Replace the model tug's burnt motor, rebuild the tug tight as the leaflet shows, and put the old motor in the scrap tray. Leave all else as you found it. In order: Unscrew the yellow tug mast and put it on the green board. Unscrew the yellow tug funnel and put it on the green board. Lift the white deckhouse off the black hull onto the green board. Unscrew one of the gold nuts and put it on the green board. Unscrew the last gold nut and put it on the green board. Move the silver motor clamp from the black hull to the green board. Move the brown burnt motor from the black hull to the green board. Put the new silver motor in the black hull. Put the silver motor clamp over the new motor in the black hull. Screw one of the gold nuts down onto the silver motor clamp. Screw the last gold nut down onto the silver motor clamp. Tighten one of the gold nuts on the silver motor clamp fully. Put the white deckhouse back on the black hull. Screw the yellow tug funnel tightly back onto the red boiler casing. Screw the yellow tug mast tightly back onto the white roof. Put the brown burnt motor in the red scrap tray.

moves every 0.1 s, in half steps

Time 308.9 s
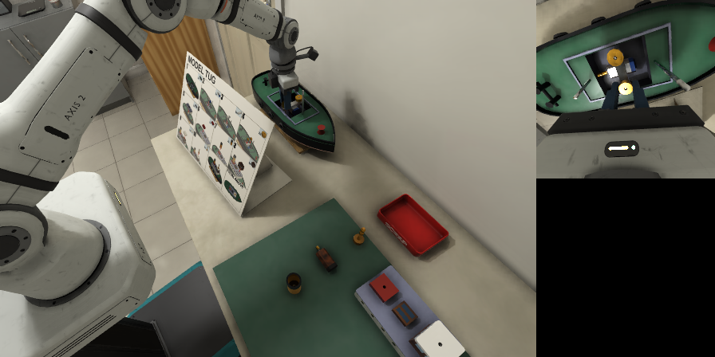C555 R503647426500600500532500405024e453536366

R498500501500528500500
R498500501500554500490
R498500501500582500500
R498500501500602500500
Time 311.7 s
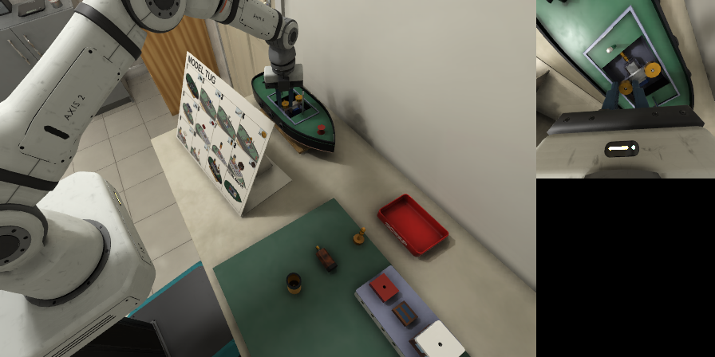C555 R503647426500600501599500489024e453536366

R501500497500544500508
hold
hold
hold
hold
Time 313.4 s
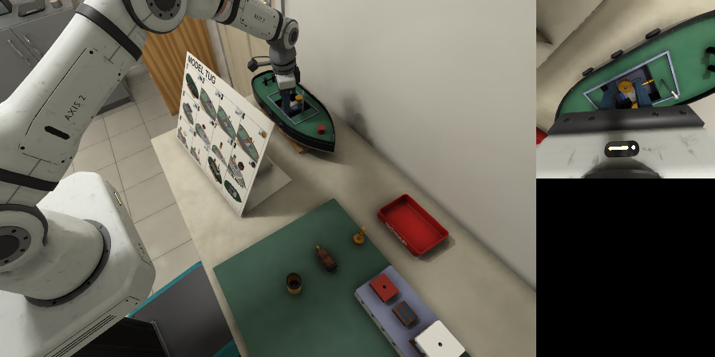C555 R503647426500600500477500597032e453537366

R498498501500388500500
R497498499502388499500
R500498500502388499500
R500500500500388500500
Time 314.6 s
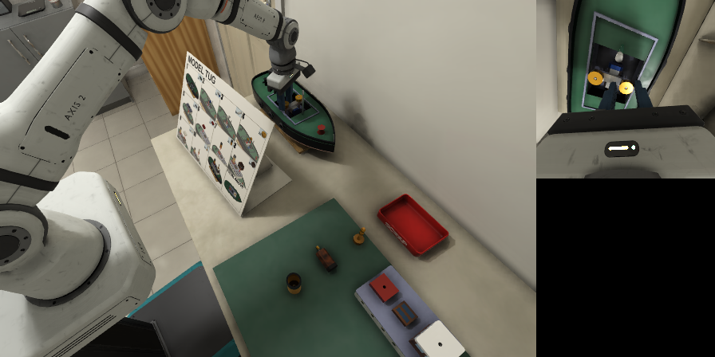C555 R503647426500600500450500413032e453536366

R500500500502388499500
R500498500499392498500
R500498500499406498500
R500498500500426500500
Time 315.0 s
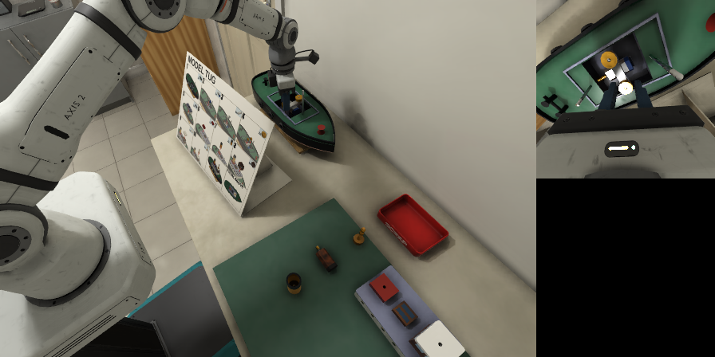C555 R503647426500600500513500401032e453536366

R500500500500458500500
hold
R498500501500498500500
R500500500500500500485
R500500500
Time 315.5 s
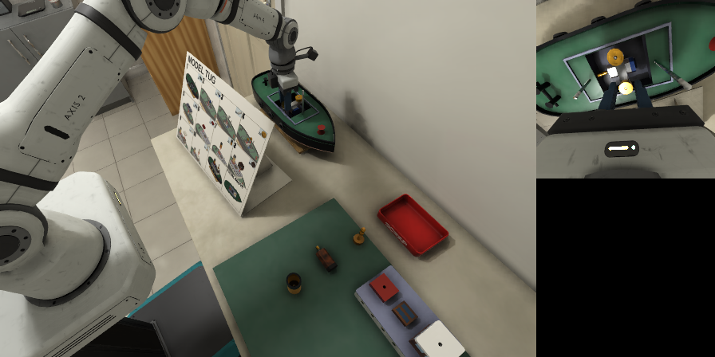C555 R503647426500600500532500405032e453536366

hold
hold
hold
hold
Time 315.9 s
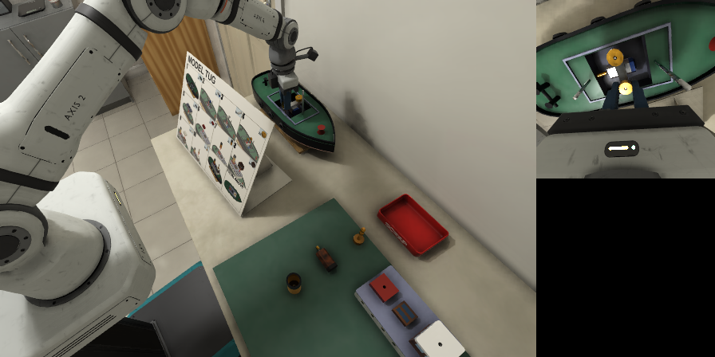C555 R503647426500600500532500405022e453536366

R500498500500504500492
R500498500500526500500
R500498500500554500500
R500498500500582500500
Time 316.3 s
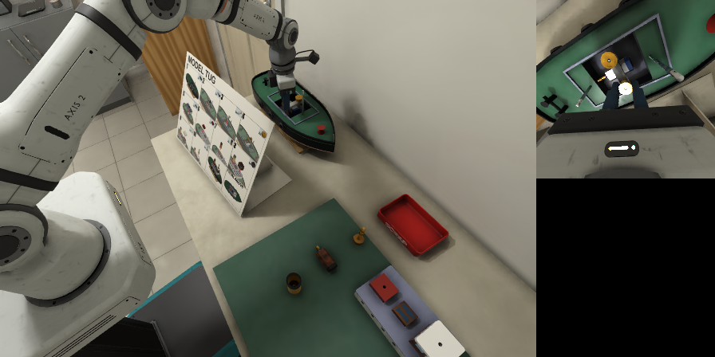C555 R503647426500600500506500400022e453536366

R500498500500602500500
R498498501500610500500
R498498501500612500500
R499498503500612500500
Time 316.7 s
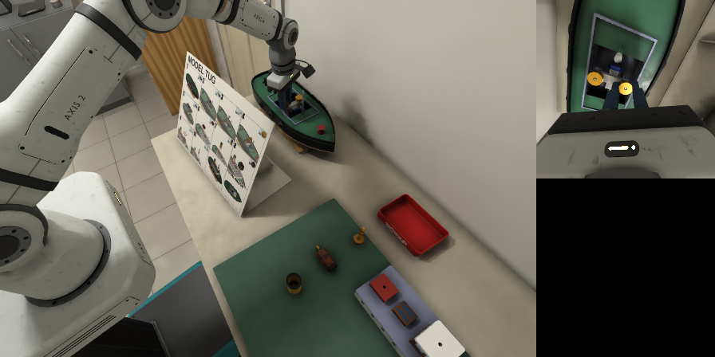C555 R503647426500600500434500425022e453536366

R499498503500612500500
R501498502500612500500
R501498502500612500500
R501498502500612500500
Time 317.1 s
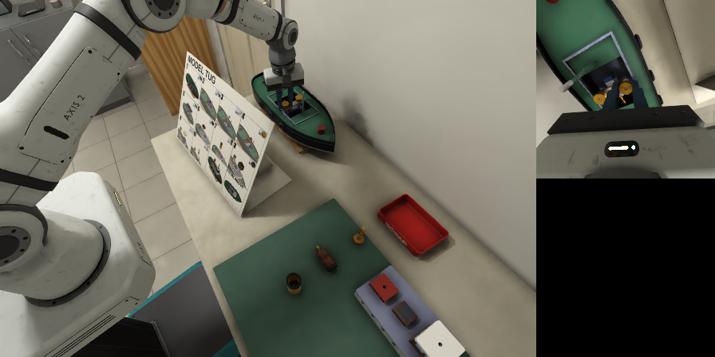C555 R503647426500600500400500494022e453536366

R501498504500612500500
R501498504500612500500
R501498504500612500500
R503498503500612500500
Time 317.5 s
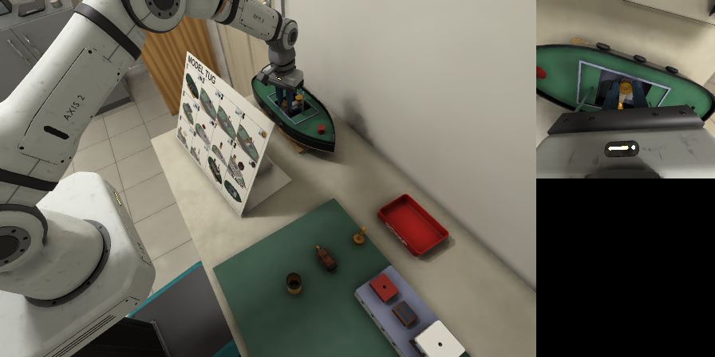C555 R503647426500600500426500567022e453536366

R503498503500612500500
R503498503500612500500
R503498503500612500500
R503498501500612500500
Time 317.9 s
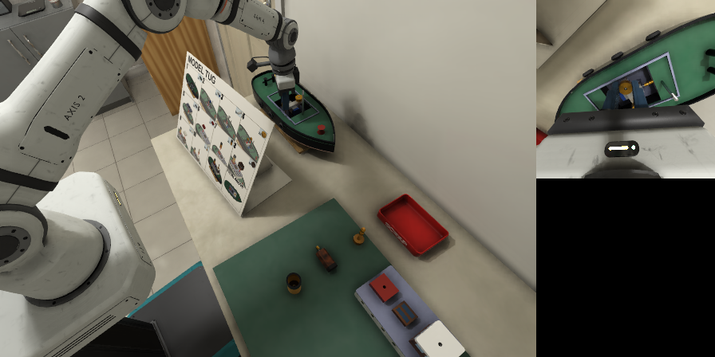C555 R503647426500600500497500600022e453537366

R504498500499612498500
R504498500499612498500
R504498500499612498500
R504498499499612498500
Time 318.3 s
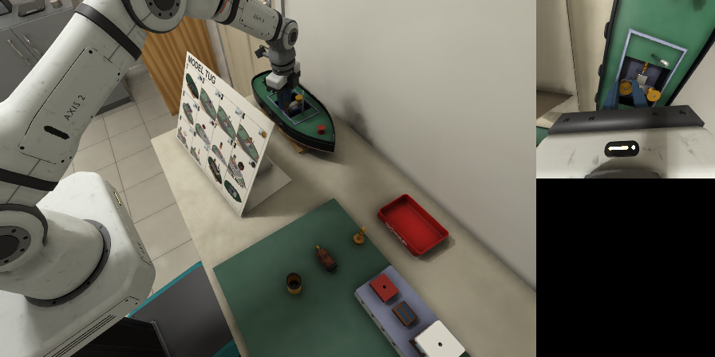C555 R503647426500600500562500579022e453536366

R504498499500612500500
R504498499500612500500
R502498499500608500500
R502498499498594501500
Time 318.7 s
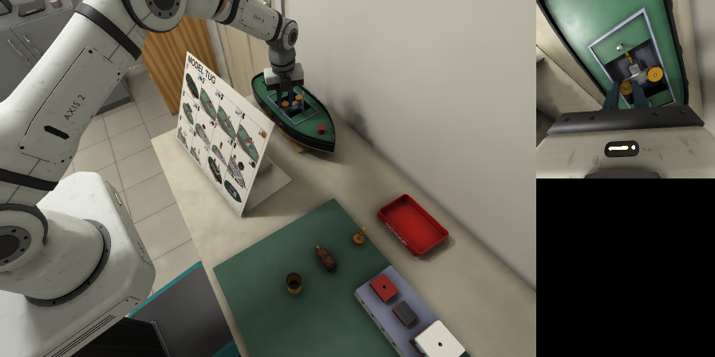C555 R503647426500600501600500503022e453536366

R502498499498574501515
R501498497500544500509
hold
R499500498
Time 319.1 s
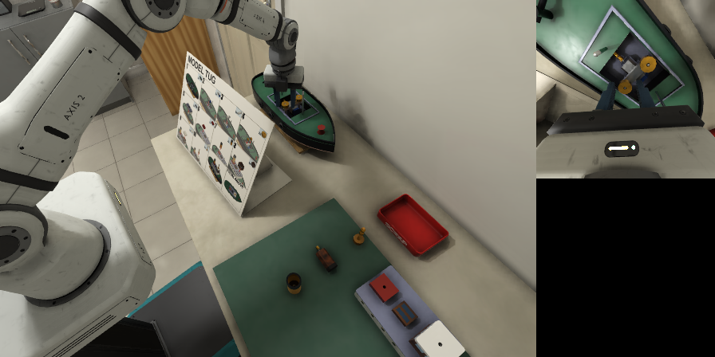C555 R503647426500600501597500476033e453536366

hold
hold
hold
hold
R500500500500474500500
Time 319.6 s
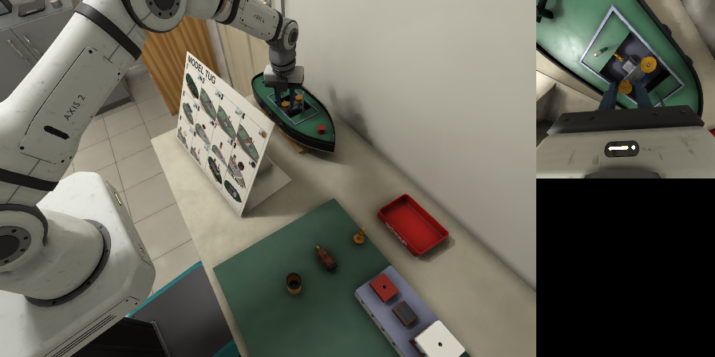C555 R503647426500600501598500478031e453536366

R500500500500444500500
R500500500500416500500
R500500500500398500500
R500500500500390500500
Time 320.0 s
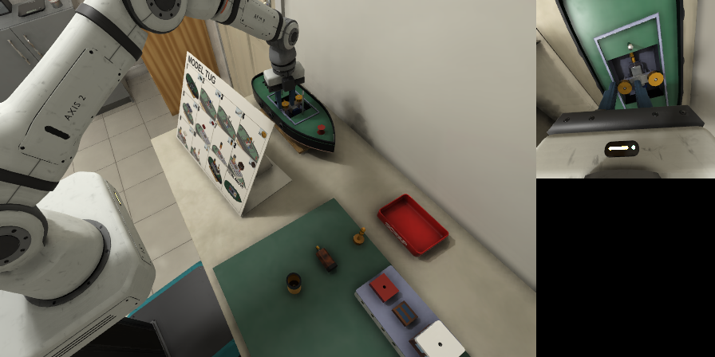C555 R503647426500600500592500539031e453537366

R500498500500388500500
R499498498500388500500
R499500498500388500500
R500500500500388500500
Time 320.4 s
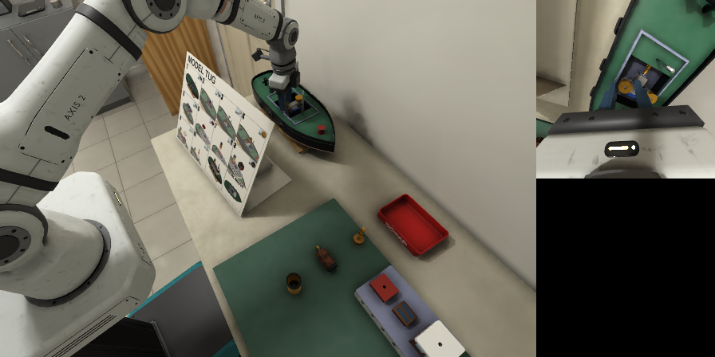C555 R503647426500600500536500593031e453537366

R498500501500388500500
R498500501500388500500
R500500500502388499500
R500498500502388499500
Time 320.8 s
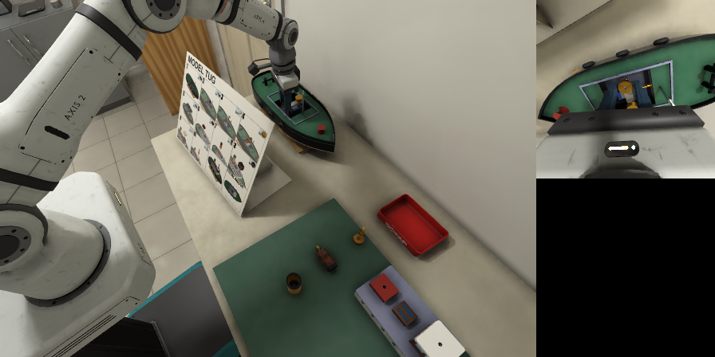C555 R503647426500600501458500591031e453537366

R499498498500390500500
R500498500500388500500
R500500500500388500500
R500500500500388500500
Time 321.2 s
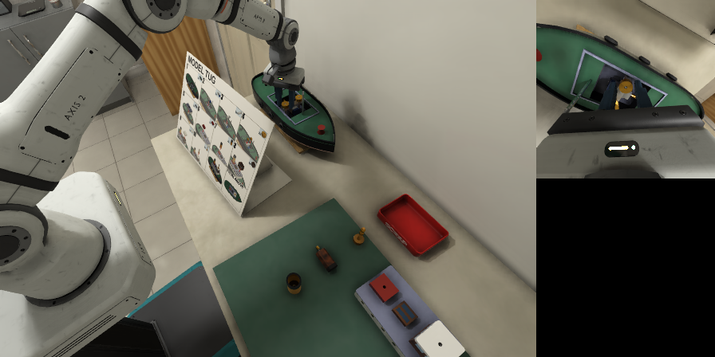C555 R503647426500600500406500534031e453536366

R499500498499388498500
R500500500500388500500
R500500500500388500500
R500498500500388500500
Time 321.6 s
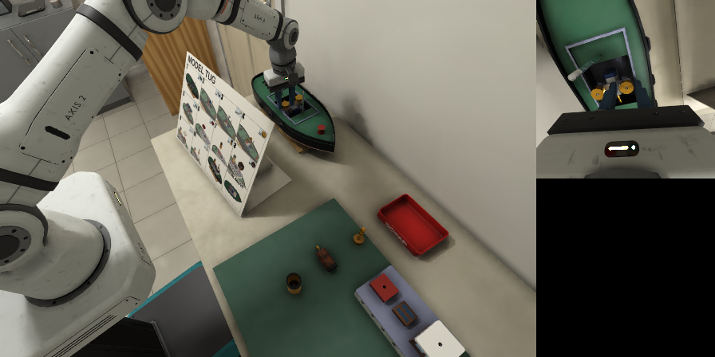C555 R503647426500600500406500465031e453537366

R499498498502388499500
R500498500502388499500
R500500500500388500500
R500500500500388500500
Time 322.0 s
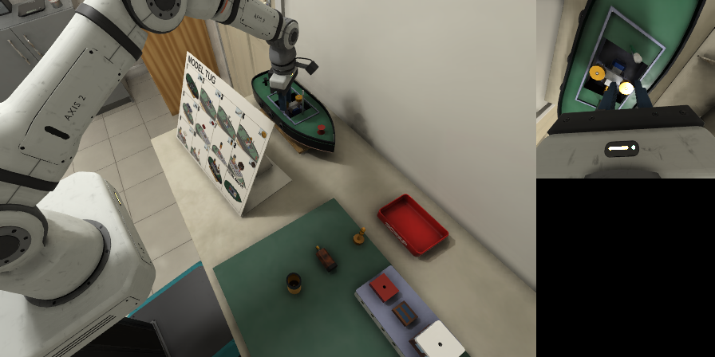C555 R503647426500600500459500409031e453536366

R500500500500392500500
R500500500500406500500
R500500500500426500500
R497500499500458500500
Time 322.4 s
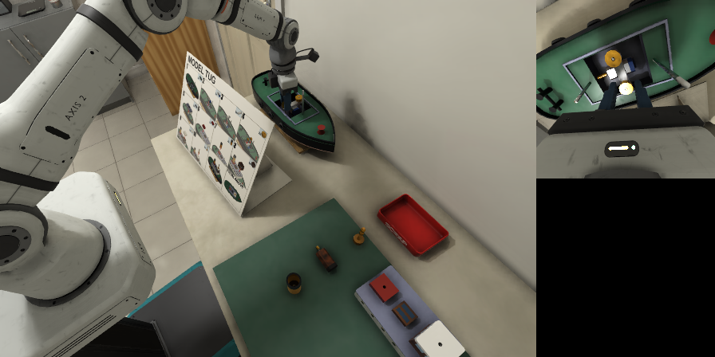C555 R503647426500600500529500404031e453537367

hold
R500498500502498499500
R500498500502500499481
R500500500
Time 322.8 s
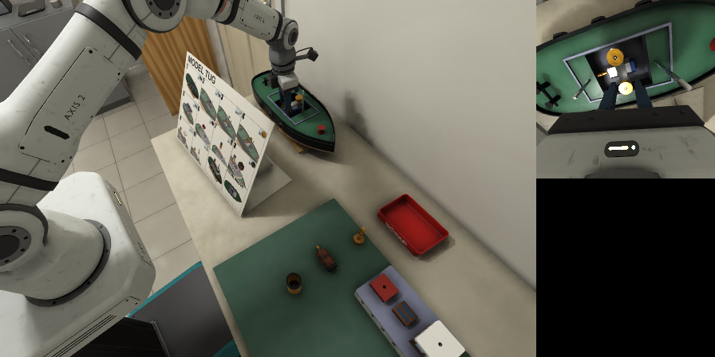C555 R503647426500600501532500405031e453536366

hold
hold
hold
hold
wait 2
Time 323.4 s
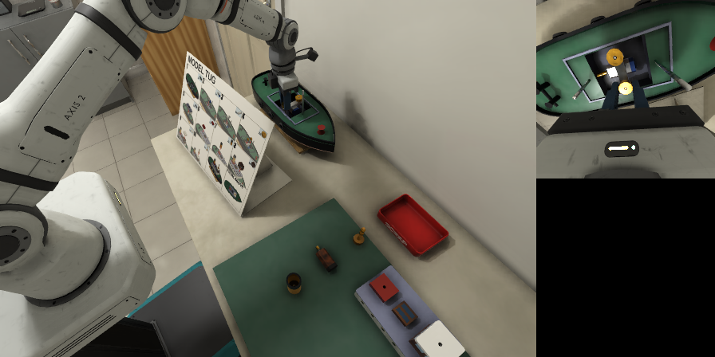C555 R503647426500600501532500405024e453536366

R500498500500528500500
R500498500500558500500
R500498500500586500500
R500498500500604500500
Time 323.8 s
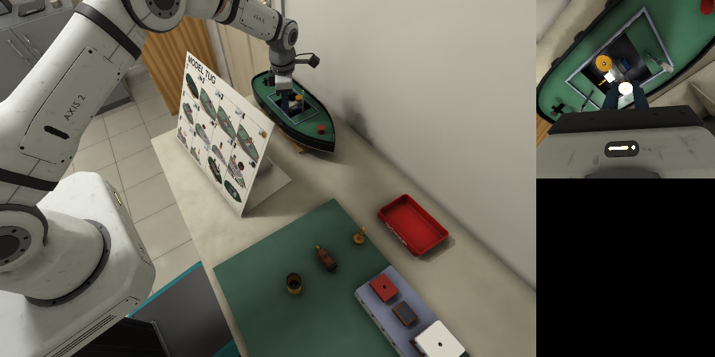C555 R503647426500600501487501401024e453536366

R500498500498612501500
R500498500498614501500
R501498502500614500500
R501498502500616500500
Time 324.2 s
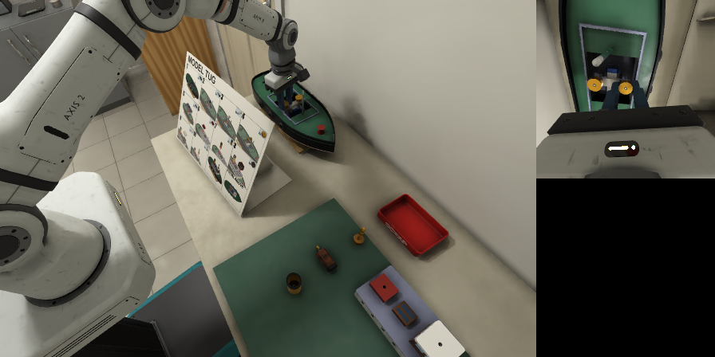C555 R503647426501600500419501441024e453536366

R501498502500616500500
R501498502501614502500
R501498502501614502500
R501498502501616502500
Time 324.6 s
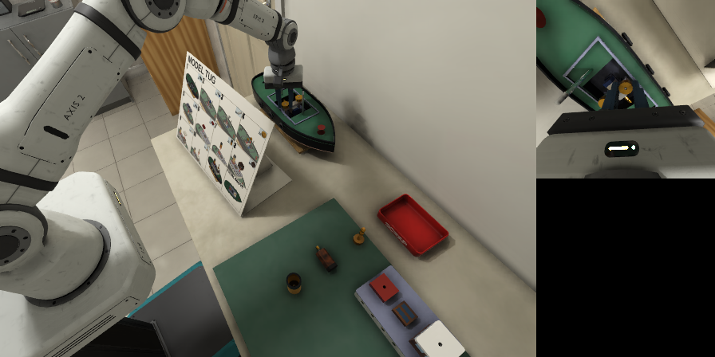C555 R503647426501600500400501509024e453536366

R501498502501616502500
R501498502501614502500
R503498501500614500500
R503498501500616500500
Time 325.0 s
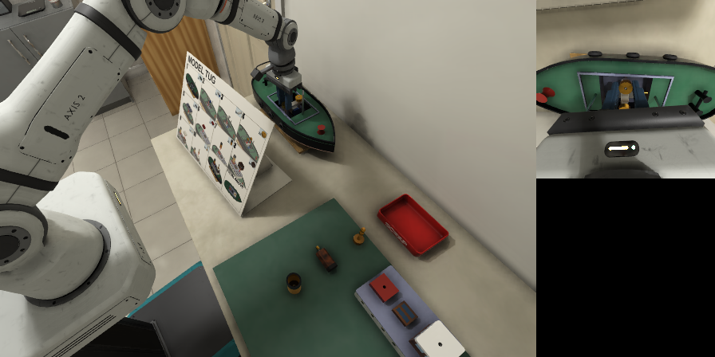C555 R503647426500600500447500585024e453536366

R503498501500616500500
R503498501500610500500
R503498501500584500500
R503498501500554500500
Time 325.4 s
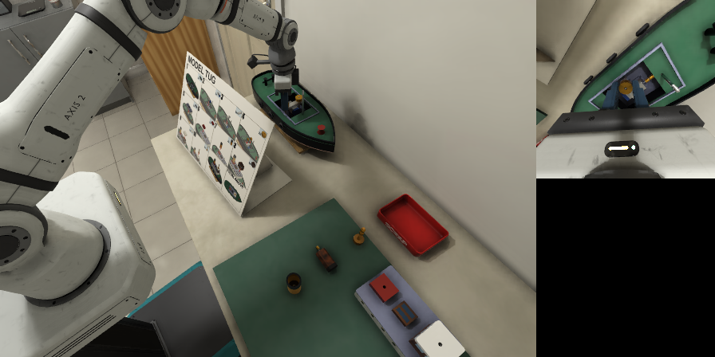C555 R503647426500600500512500599024e453536366

R503498501500530500500
R503498501500518500500
R503498501500512500500
R503498501500512500500
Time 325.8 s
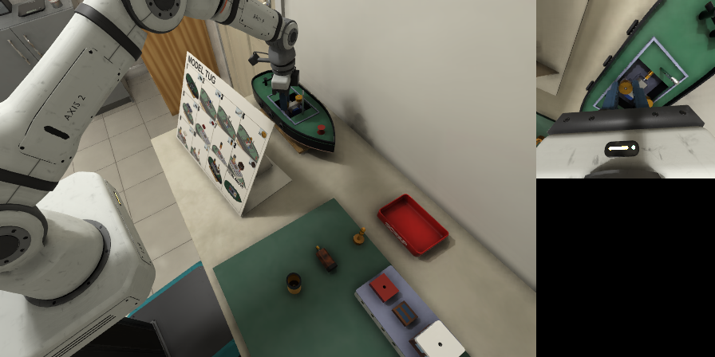C555 R503647426500600500525500597024e453537367

R503498501500512500500
R503498501500512500500
R503498501500510500500
R503498501500510500500
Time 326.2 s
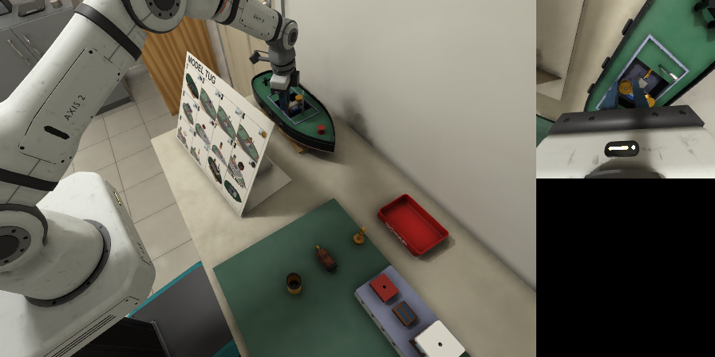C555 R503647426500600500534500594024e453536366

R503498501500512500500
R503498501500512500500
R503498501500512500500
R503498501500512500500
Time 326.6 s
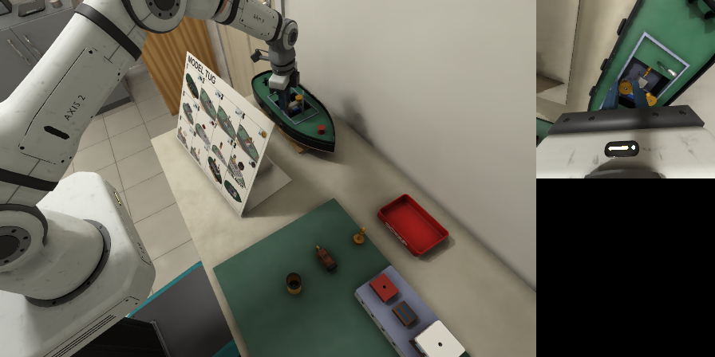C555 R503647426500600500542500591024e453536366

R503498501500520500500
R503498501500530500500
R503498501500534500500
R502498499500536500500
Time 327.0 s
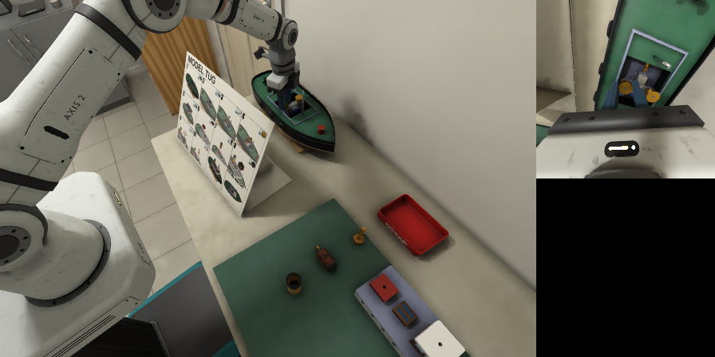C555 R503647426500600500560500580024e453536366

R502498499500536500500
R502498499500536500500
R502498499500536500500
R502498499500536500500
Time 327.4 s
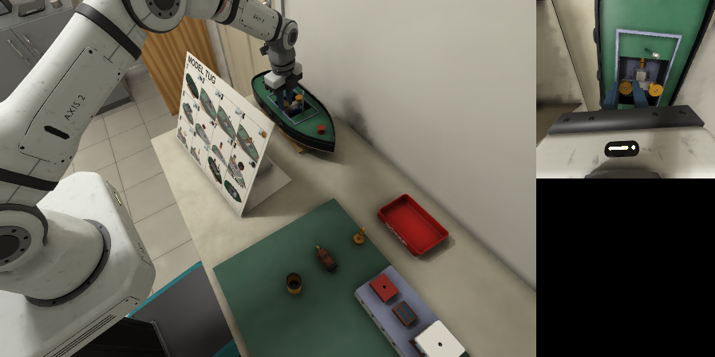C555 R503647426500600500579500562024e453536366

R502498499500536500500
R502498499500534500500
R502498499500526500500
R502498499500518500500
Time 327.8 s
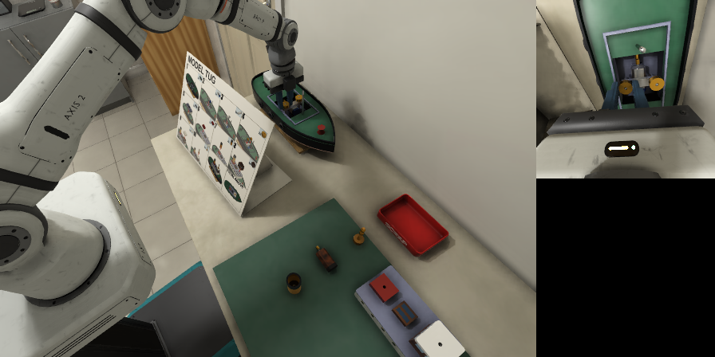C555 R503647426500600500590500544024e453536366

R502498499500514500500
R502498499500512500500
R502498499500512500500
R502498499500512500500
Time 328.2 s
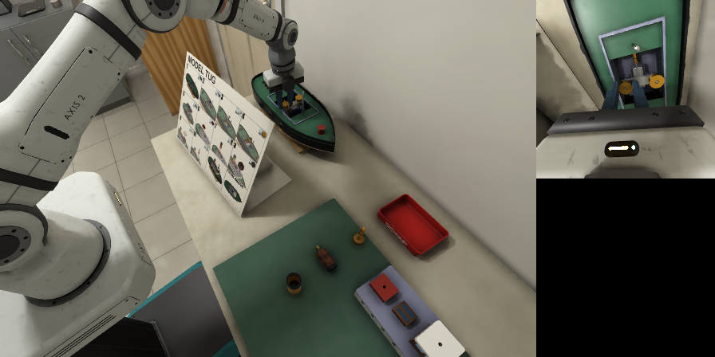C555 R503647426500600500593500536024e453536366

R502498499500512500500
R502498499500512500500
R502498499500512500500
R502498499500512500500
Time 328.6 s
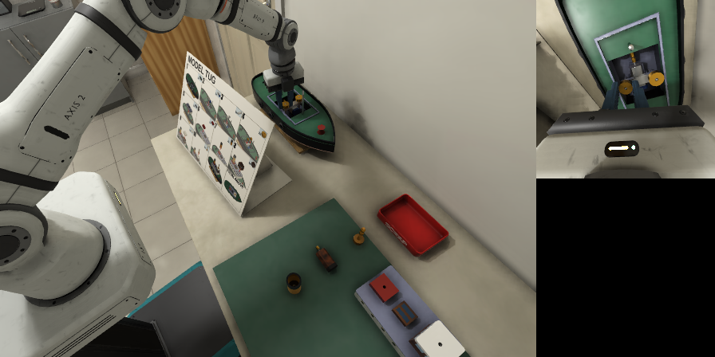C555 R503647426500600500596500529024e453536366

R502498499500512500500
R502498499500512500500
R502498499500514500500
R502498499500514500500
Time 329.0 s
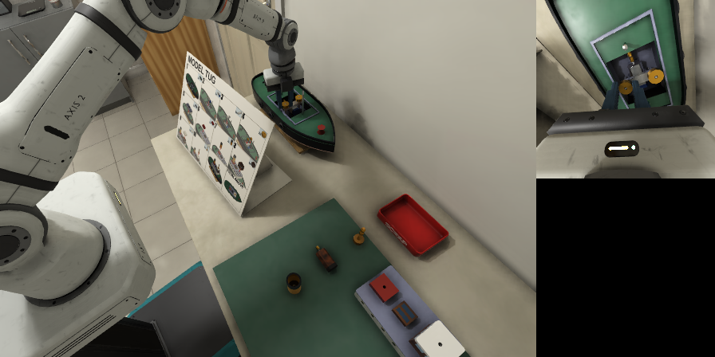C555 R503647426500600500598500520024e453536366

R502498499500512500500
R500500500500496500500
hold
hold
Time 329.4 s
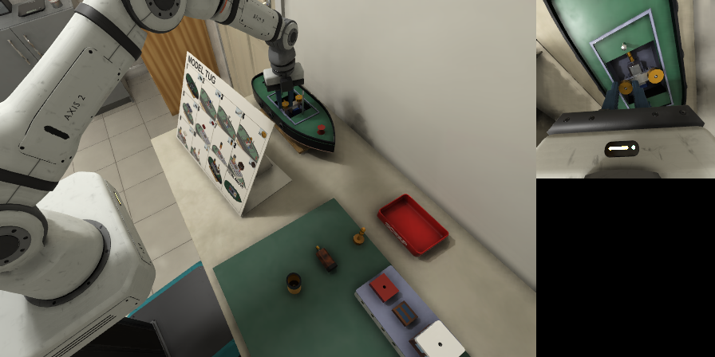C555 R503647426500600500598500518024e453536366

hold
hold
R500500500500516500500
R500500500500534500500
R500500500500546500500
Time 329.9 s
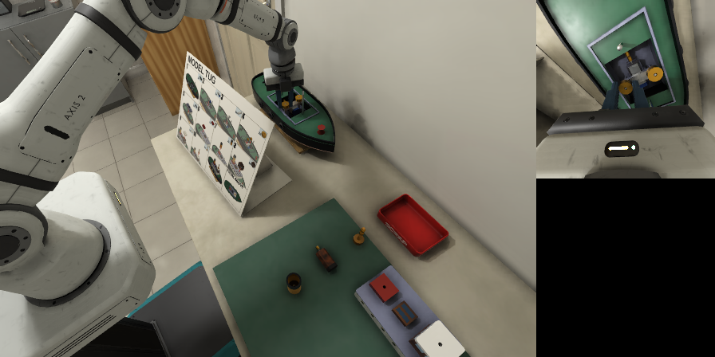C555 R503647426500600500600500508024e453536366

R500500500501544502500
R500500500501528502500
R500500500500512500500
hold
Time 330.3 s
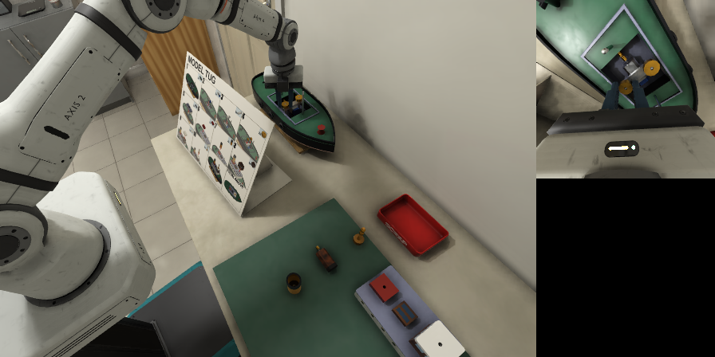C555 R503647426500600500599500489024e453536366

hold
R500500500500502500516
hold
hold
hold
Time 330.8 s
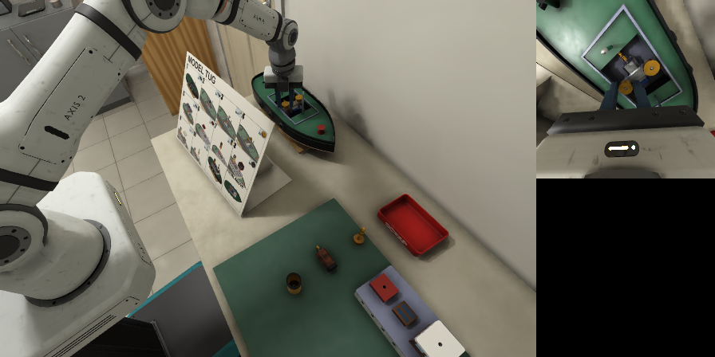C555 R503647426500600500599500488033e453536366

hold
hold
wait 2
R499486498
R500472500500496500500
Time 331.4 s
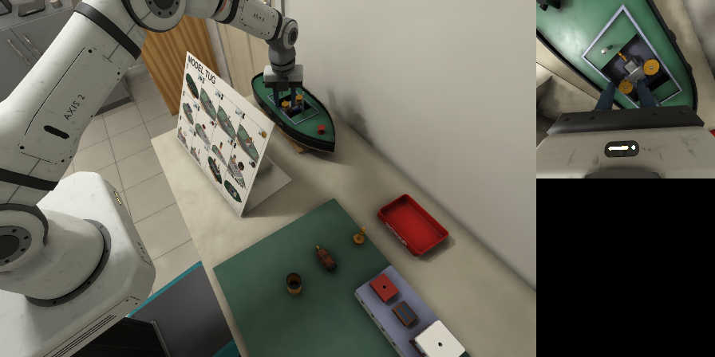C555 R503646426500600500599500488040e453536366

R505462502500480500500
R510464505500462500500
R516474509500438500500
R520486512500420500500
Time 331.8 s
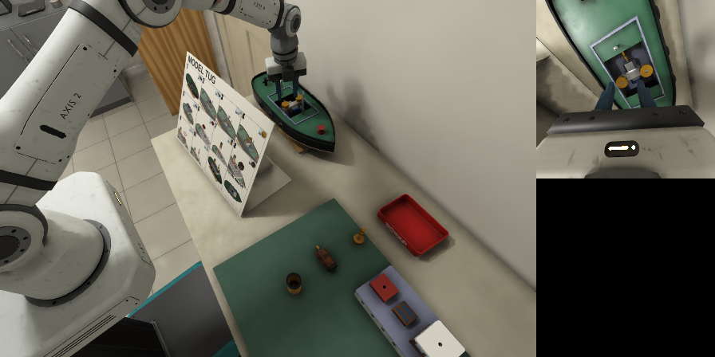C555 R505640427500600501599500513040e453534365

R524492512500410500500
R525496514500408500500
R525494514500408500500
R524496512500408500500
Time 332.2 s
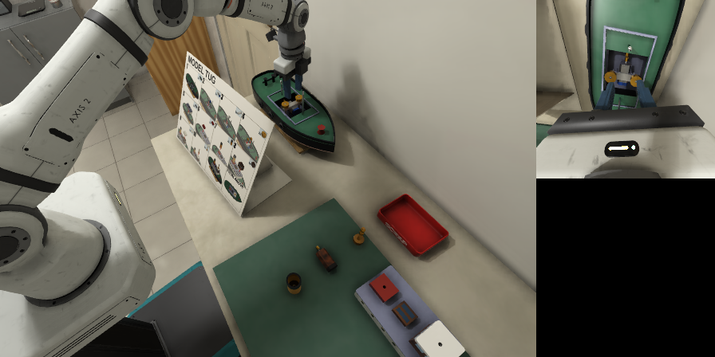C555 R511639430500600500565500576040e455539366

R524494512500412500500
R521496511500420500500
R514496509500440500500
R508500505500460500500
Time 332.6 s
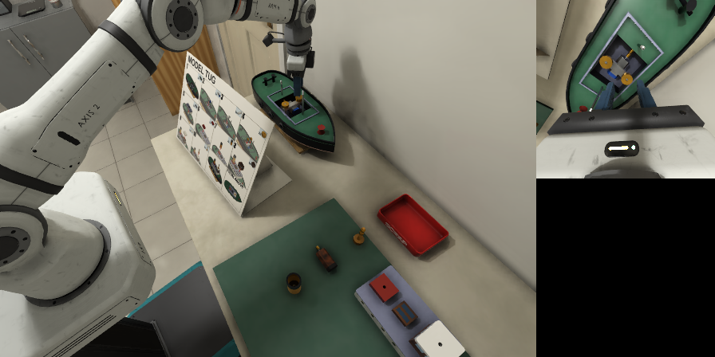C555 R515638432500600500520500598040e457545367

R503498503500480500500
hold
R500500500
hold
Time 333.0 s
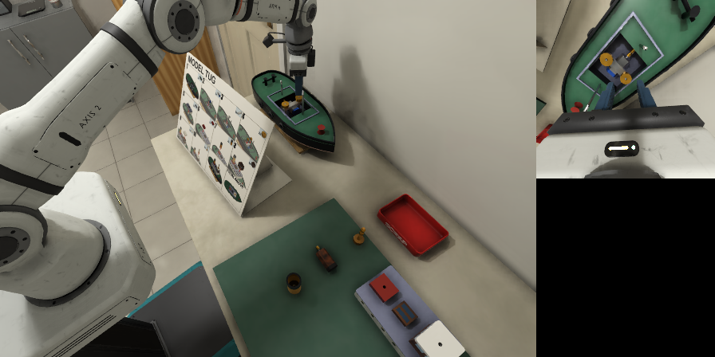C555 R515638433500600500514500599040e457546367

hold
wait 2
R500510500
R500522500
R498534501
